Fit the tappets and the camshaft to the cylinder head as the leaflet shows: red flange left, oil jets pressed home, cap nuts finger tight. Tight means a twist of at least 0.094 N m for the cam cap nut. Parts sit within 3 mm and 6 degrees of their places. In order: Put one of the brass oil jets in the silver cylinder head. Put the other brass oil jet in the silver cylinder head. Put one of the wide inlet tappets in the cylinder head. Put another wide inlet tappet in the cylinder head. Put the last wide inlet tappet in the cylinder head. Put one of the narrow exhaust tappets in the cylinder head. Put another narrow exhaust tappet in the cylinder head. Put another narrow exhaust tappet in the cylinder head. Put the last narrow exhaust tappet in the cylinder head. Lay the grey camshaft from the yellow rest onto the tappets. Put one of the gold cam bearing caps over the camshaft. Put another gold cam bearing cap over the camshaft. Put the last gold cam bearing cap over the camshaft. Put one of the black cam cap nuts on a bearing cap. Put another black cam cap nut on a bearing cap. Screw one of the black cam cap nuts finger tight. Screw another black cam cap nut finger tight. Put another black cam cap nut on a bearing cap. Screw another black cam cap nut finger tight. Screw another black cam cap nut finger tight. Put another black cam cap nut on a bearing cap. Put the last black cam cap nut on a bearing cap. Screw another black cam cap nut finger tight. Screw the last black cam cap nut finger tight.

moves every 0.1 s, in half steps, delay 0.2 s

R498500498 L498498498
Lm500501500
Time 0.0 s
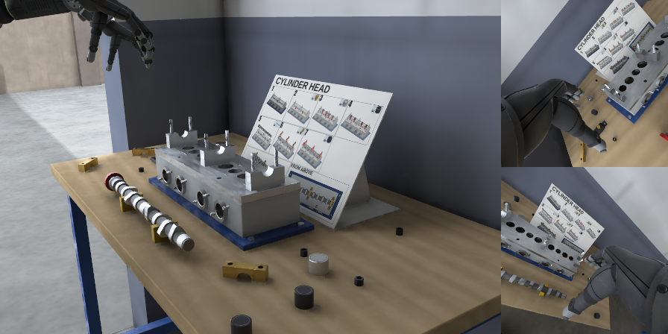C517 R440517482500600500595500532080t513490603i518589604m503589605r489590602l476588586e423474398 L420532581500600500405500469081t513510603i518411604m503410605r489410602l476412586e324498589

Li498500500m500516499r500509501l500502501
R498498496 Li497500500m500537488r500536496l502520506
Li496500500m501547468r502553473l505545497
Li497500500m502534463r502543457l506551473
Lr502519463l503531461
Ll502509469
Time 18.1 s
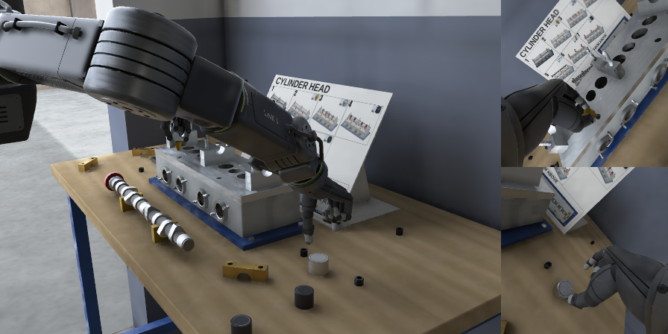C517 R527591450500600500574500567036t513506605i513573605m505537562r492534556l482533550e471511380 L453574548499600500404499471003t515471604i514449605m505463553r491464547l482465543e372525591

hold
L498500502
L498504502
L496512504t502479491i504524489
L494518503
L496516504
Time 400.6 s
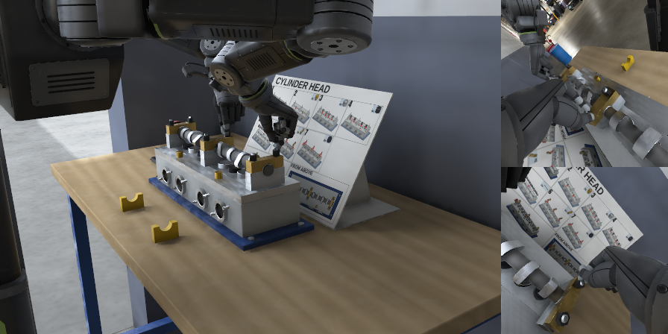C517 R509566496501600501580498560000t523555594i514544604m506538553r492536547l482535543e525501416 L482566537499600500471500596000t514469604i514452604m506462553r492464547l482465543e414498587

R497482492t493500500i504480488e503470508 L502478496t498480491i503515493
R499486490498500502500t492494504i502491495m500500502r500500501l500500501e500472502 L504482498t500498499i500501500m500500501r500500501l500500501
R501490492t492480508i499509503m500498504r500499503l501498503e500476500 L504490498t504511503i499490503m500502503r500502503
Rt490469510i497521505m500500506r500498507l501498506e500484500 Lt503517502i499484502m500501503r500503503l501502504
Rt490470508i497520504m500500504r500499504 Li499486502m500501506r500500504l500501503
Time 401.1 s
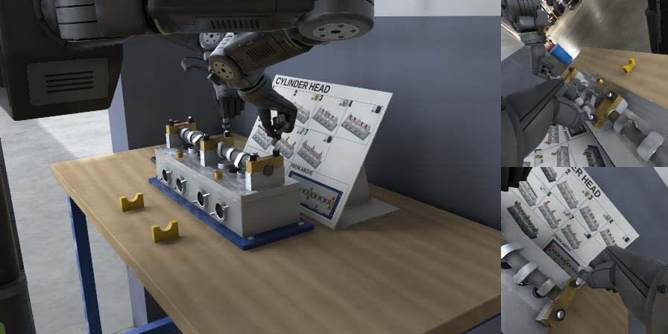C517 R509562495501600501580499560000t524552595i515537600m506538553r492536547l482535543e526496417 L483562536500600500471500596000t510463602i514456602m506462553r492464547l482465543e414496587

R496498498m500500502 L498498500i499493501r500500503l501502503
Rt496491501m499500502r500500502 Lm499500505r500500502l501501502
Rt498497500i500501500l500500501 Lr500500502l501501502
Rm500500502 Lr500500502
Rm500500502r500500501 Lm500500501l500500501
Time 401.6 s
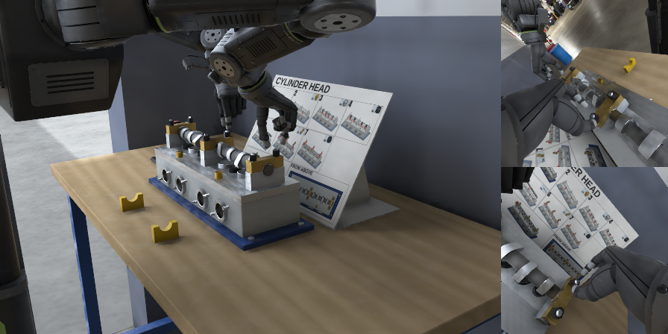C517 R509562495500600500580500560014t514521604i512558605m505537559r492534553l483533549e526494417 L483562537500600500470500596015t513480604i513441605m506464560r492466552l482467548e414496587

Rr500500501 Lr500500502l500500501
hold
Rm500500501 L498500500
R500498500 L498500502
hold
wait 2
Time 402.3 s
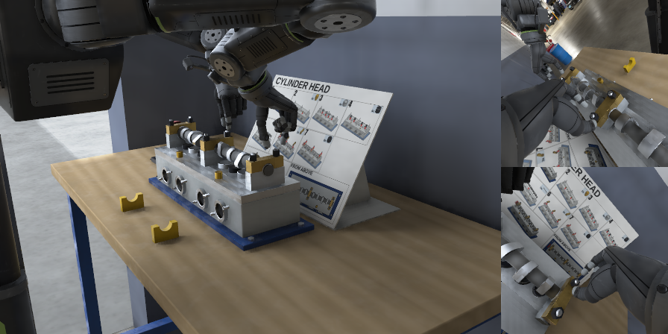C517 R509562495500600500580500560015t513520604i513558605m505537562r492534555l482533550e526494417 L483562537500600500470500596015t513480604i513441605m505464562r492466555l482468550e414496587

R498500498 L492494495500492500500
L485488491500480500500
L477486486500470500500e469480507
L471488483500462498500e465472507
L468494481500460498500
L468498481500458500500
